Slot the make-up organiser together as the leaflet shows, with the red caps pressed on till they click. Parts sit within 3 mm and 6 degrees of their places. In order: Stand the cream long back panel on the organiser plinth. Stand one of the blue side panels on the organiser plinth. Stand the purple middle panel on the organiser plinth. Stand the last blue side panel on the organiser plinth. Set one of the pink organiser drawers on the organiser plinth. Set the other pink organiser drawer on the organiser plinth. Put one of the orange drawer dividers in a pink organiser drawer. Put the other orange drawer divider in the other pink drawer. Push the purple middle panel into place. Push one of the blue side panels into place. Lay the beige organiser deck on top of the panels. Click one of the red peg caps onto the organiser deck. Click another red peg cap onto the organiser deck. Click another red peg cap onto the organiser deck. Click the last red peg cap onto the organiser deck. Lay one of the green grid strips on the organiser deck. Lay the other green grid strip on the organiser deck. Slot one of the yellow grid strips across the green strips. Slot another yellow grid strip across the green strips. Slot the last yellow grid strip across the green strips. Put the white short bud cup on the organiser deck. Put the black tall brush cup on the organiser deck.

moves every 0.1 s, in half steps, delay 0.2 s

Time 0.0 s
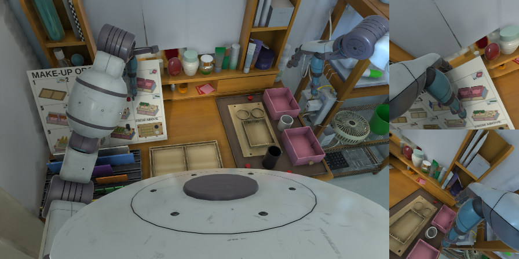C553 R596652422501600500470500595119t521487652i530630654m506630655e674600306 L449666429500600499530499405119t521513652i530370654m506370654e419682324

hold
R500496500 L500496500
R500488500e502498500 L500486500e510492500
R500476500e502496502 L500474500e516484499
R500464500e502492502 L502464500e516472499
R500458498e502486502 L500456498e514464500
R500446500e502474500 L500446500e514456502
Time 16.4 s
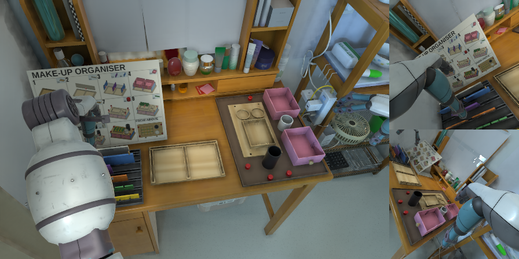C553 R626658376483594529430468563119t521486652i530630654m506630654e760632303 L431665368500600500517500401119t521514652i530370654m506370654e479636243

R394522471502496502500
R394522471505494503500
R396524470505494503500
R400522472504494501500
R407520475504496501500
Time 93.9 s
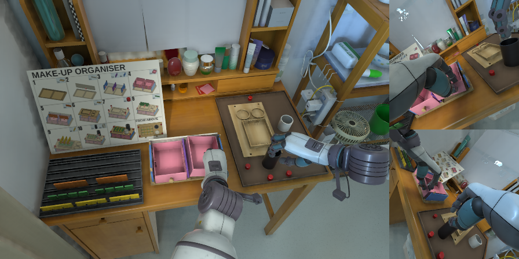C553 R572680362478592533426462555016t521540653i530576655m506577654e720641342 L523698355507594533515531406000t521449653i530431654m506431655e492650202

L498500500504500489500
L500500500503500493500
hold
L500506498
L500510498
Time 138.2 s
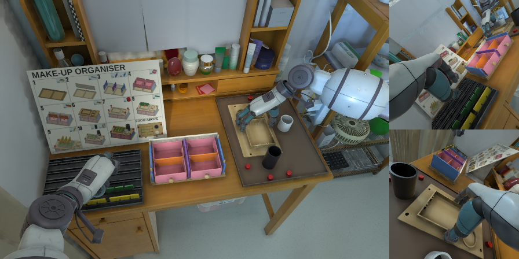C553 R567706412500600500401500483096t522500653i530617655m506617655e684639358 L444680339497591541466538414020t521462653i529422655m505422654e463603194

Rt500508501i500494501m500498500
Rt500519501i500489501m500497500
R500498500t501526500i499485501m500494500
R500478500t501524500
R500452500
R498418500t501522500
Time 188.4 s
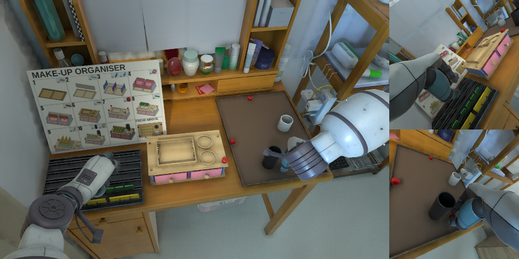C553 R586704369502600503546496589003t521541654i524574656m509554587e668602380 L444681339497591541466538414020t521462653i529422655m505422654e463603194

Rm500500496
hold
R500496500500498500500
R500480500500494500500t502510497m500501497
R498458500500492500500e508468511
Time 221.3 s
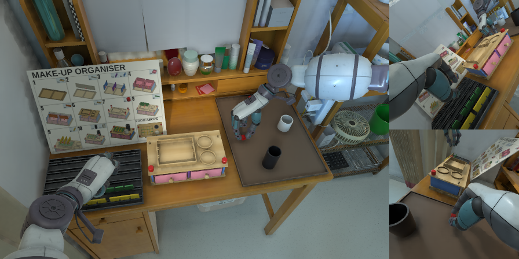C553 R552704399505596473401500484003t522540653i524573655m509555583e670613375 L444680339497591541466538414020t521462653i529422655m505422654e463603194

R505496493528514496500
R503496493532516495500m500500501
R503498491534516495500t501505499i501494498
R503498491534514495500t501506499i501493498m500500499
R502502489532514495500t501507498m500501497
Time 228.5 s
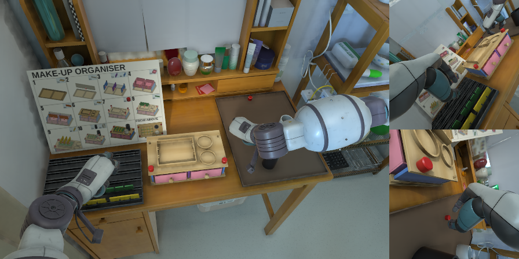C553 R555699395537586535433499574015t522533653i523583655m509554593e665623370 L444681339497591541466538414020t521462653i529422655m505422654e463603194

R512500510485526523500e529512493
R512500510486524525500e534512495
R512500510488524526500e535516490
R512502510488524526500e534518486
R510500511490524526500
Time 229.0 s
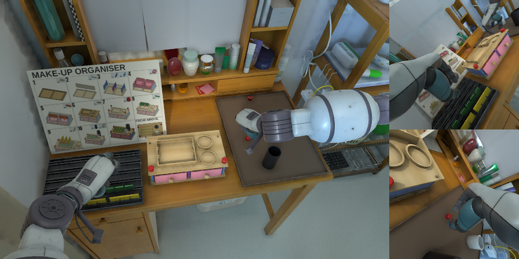C553 R557699397523596515452498588015t522533653i523583655m509554593e674627367 L444681339497591541466538414020t521462653i529422655m505422654e463603194

R511506508492524524500
R509508505493520521500
R505506503497514517500
R502504502498510512500
R502502500499506506500
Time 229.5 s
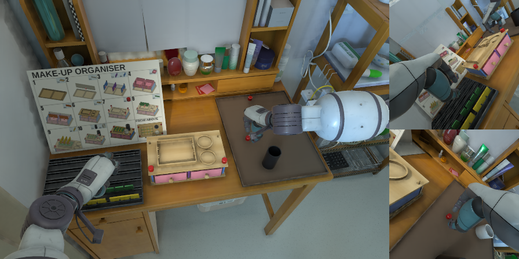C553 R559700399503600504472497596015t522533653i523583655m509554593e681632363 L444680339497591541466538414020t521462653i529422655m505422654e463603194

hold
hold
hold
R497512505
R495522509
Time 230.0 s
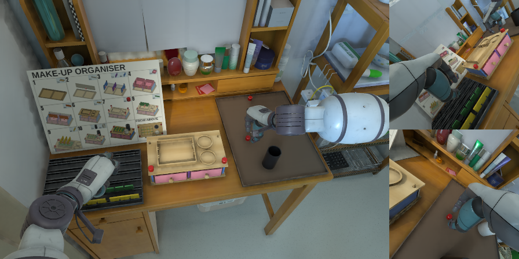C553 R559701399499600503475497597015t522533653i523583655m509554593e682633363 L444680339497591541466538414020t521462653i529422655m505422654e463603194

R495530507e492504499
R497528505
R500522502
R502514500
hold
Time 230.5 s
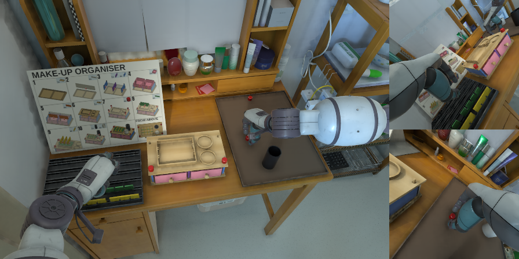C553 R558707400499600503475497597015t522533653i523583655m509554593e680634362 L444681339497591541466538414020t521462653i529422655m505422654e463603194

R500508500
hold
R500508500
hold
hold
R500504500t500503500i500495500
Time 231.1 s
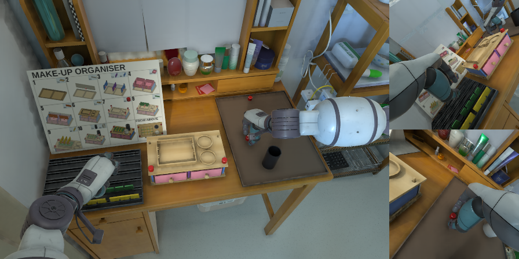C553 R558707400499600503475497597014t521534653i523583655m509554593e680634362 L444681339497591541466538414020t521462653i529422655m505422654e463603194

R500502500t500505500i501494500
R500500502i501494500
Rt500505500i501494500
Rt500506500i500494500
Rt500505500i500494500
Rt500502499i500497499
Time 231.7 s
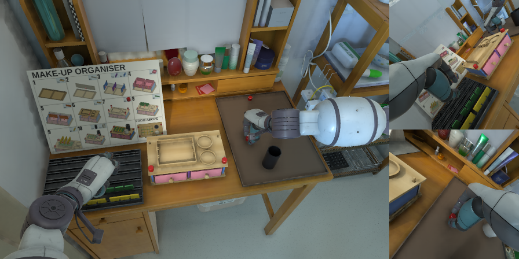C553 R558707400499600503475497597006t521538654i524575655m509554593e680634362 L444680339497591541466538414020t521462653i529422655m505422654e463603194

Rt500506498i501494498m500500498
R500494500t501509497i502491497m500499496
R500484500t501511497i502490497
R500480500m500500496
R500484500i501490497m500500496
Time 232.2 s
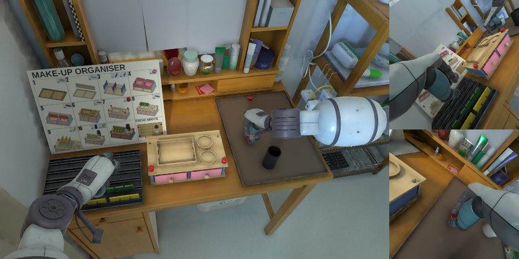C553 R558706400499600503475497597004t521539653i524573655m509554590e680634362 L444680339497591541466538414020t521462653i529422655m505422654e463603194

R500492500m500500496
R500496500m500500496
hold
Rm500500496
R500498500
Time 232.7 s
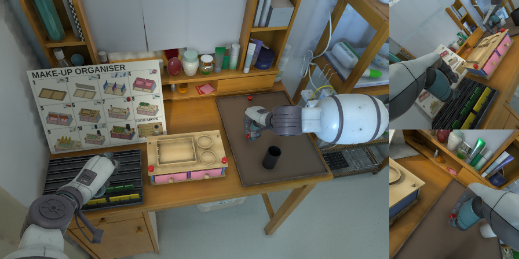C553 R558703400499600503475497597003t521540653i524573655m509554584e681633363 L444680339497591541466538414020t521462653i529422655m505422654e463603194

R491482497m500500496
R481464493
R455446485e462484514
R433438476m500502499e440482516
R416438471e421486513
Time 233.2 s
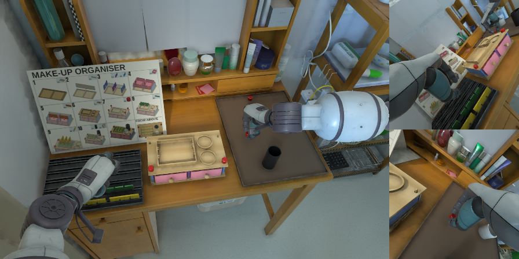C553 R554696399499600503475496597003t521540653i524573655m509554579e677632364 L444680339497591541466538414020t521462653i529422655m505422654e463603194

R412448470e416490506
R414458469e415494500
R423468472e422494496
R444490479e442498493
R466504487
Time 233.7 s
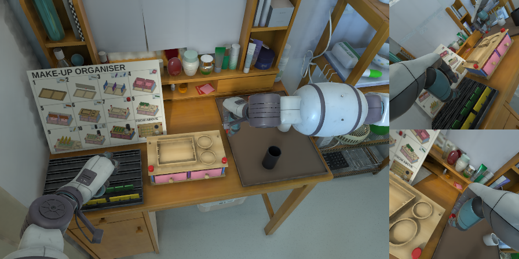C553 R532683391499600503475497597004t521540653i524573655m509556579e656629365 L444680339497591541466538414020t521462653i529422655m505422654e463603194

R483504495
hold
hold
hold
hold
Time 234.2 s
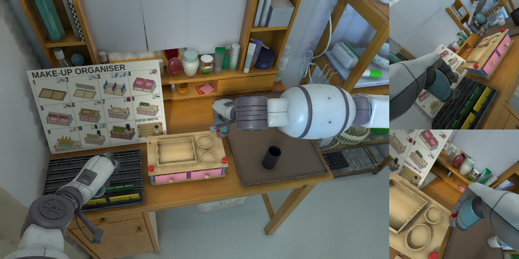C553 R527684389499600503475497597004t521540653i524573655m509556579e651629364 L444680339497591541466538414020t521462653i529422655m505422654e463603194

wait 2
R500504500502500502500
R498508500506500501500
R498510498506500501500
R498506498506500501500
R500504498
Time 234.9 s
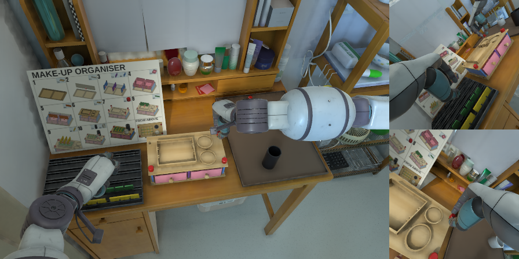C553 R527685389499600506475494597004t521540653i524573655m509556579e651630364 L444680339497591541466538414020t521462653i529422655m505422654e463603194

hold
R500504500
R500506500
R500508500
R500506500
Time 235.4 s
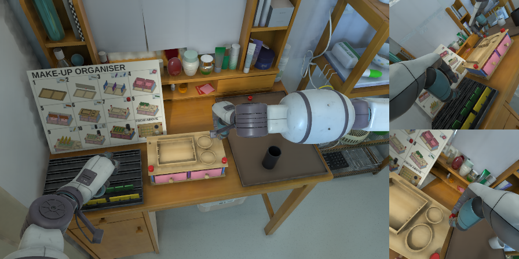C553 R527686389498600508475492597004t521540653i524573655m509556579e651631363 L444680339497591541466538414020t521462653i529422655m505422654e463603194

R500508500
R500508500
hold
hold
hold
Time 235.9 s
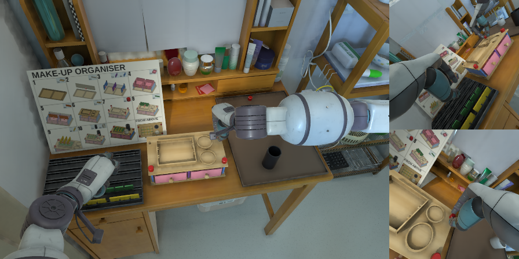C553 R527688389498600508475492597004t521540653i524573655m509556579e651631363 L444680339497591541466538414020t521462653i529422655m505422654e463603194

hold
hold
hold
R500498500
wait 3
R500504500t501511497i502488496
R500508500t501512497i502487496
R500508500
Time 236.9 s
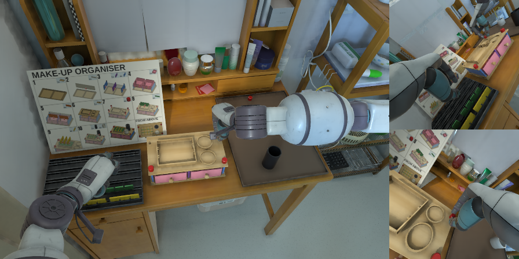C553 R527687389498600508475492597004t521540653i524573655m509556579e651631363 L444680339497591541466538414020t521462653i529422655m505422654e463603194

R500508500
hold
R500508500
R500504500500500500500
R500500500
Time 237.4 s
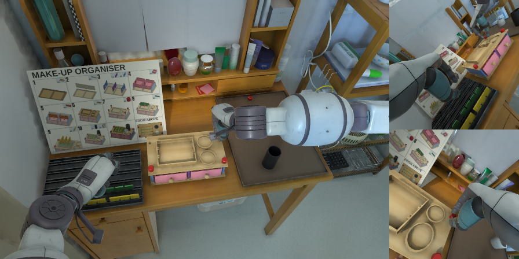C553 R527688389498600508475492597004t521540653i524573655m509556579e651632362 L444680339497591541466538414020t521462653i529422655m505422654e463603194

R500496500
R500494500
hold
hold
hold
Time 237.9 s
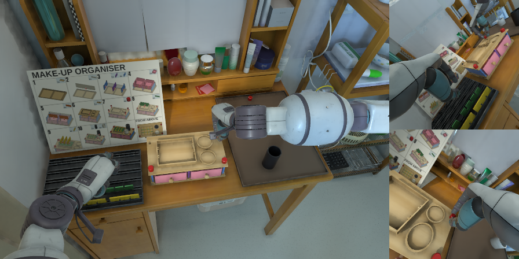C553 R527687389498600508475492597004t521540653i524573655m509556579e651632363 L444681339497591541466538414020t521462653i529422655m505422654e463603194

R500500500
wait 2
R500496500
R500492500
hold
R500498500
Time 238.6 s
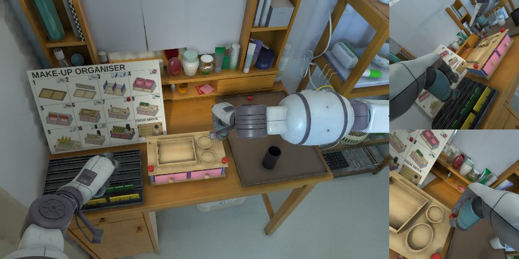C553 R527686389498600508475492597004t521540653i524573655m509556579e651631363 L444680339497591541466538414020t521462653i529422655m505422654e463603194

Re501494506
hold
hold
hold
R500496500t503512497
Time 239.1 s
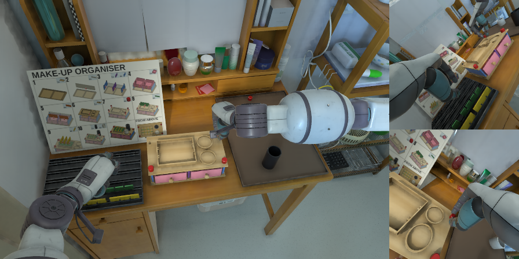C553 R527686389498600508475492597004t521540653i524573655m509556579e651631364 L444680339497591541466538414020t521462653i529422655m505422654e463603194

R500494500
hold
hold
R500504500
R500506500
R500506500
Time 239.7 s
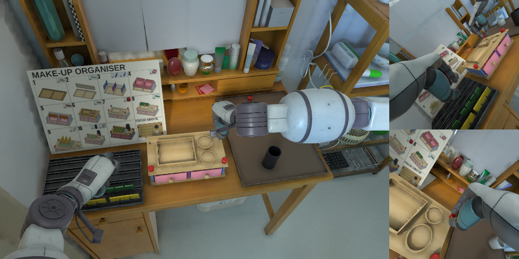C553 R527685389498600508475492597004t522540653i524573655m509556579e651630364 L444680339497591541466538414020t521462653i529422655m505422654e463603194

R500506500
R500508500
R500510498
hold
hold
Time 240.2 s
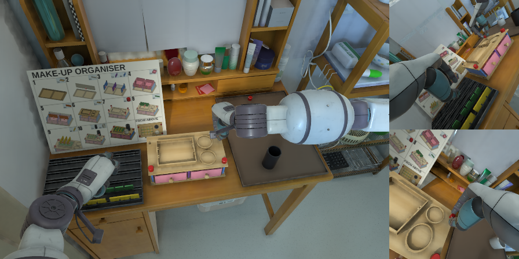C553 R527687389498600508475492597004t522540653i524573655m509556579e651631363 L444680339497591541466538414020t521462653i529422655m505422654e463603194

hold
Rt501506499i501493498
R500500500t500499500i500499500
Ri500501500
hold
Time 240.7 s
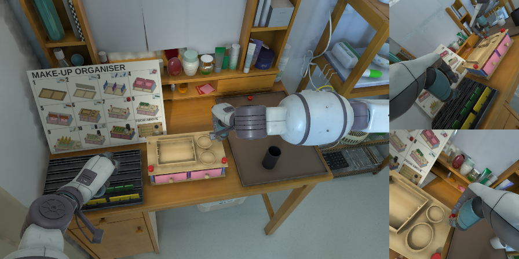C553 R527688389498600508475492597005t522539653i524573655m509556579e651631363 L444680339497591541466538414020t521462653i529422655m505422654e463603194

Rt500500499i500501500
Rt500499500i500501500
Rt500495500i499505499m500500501
Rt500494500i499508499m500501504
Rt500496500i499506499m500498508
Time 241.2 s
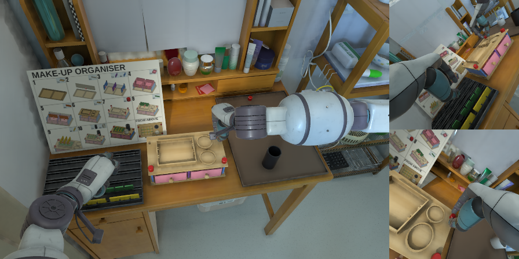C553 R527688389498600508475492597007t521538653i524575656m509556579e651631363 L444680339497591541466538414020t521462653i529422655m505422654e463603194

Rt501500500m500498510
Rt500502500
Ri500499500m500501504
R500496500m500500503
R502488500496500499500
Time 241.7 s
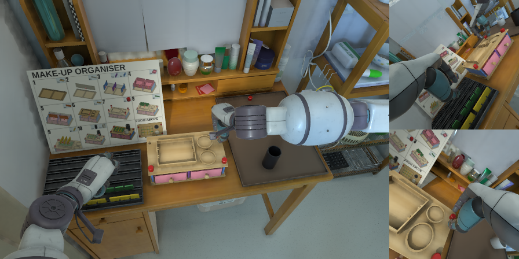C553 R527688389498600508475492597013t522534653i523582654m509554589e651631363 L444680339497591541466538414020t521462653i529422655m505422654e463603194

R502482502
R500482502496500499500m500500501
R500490500496500499500
R500494500498500498500
hold
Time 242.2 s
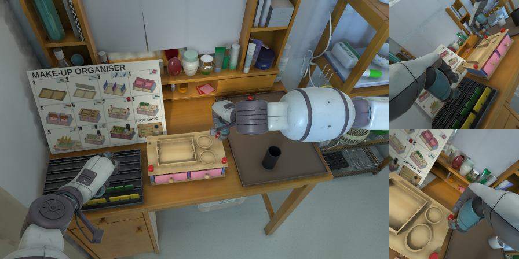C553 R527684389499600505475495597012t521535653i523581654m509554592e651630364 L444680339497591541466538414020t521462653i529422655m505422654e463603194

R500500500
Rt500503500i500498500
Rt500505500i500497500
Ri500497500
Rt500504500i501496500
Rt500504500
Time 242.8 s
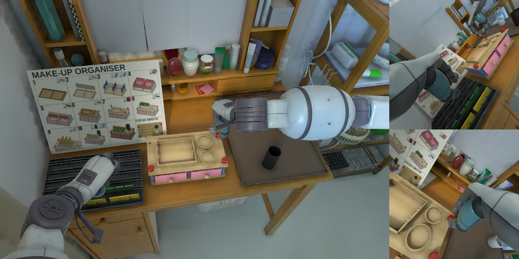C553 R527684389499600504475496597008t522538653i523579655m509554592e651630364 L444680339497591541466538414020t521462653i529422655m505422654e463603194

Rt500504500i501496500
Rt500504500i500497500
Rt500504500i500497500
Ri500497500
Ri500496500
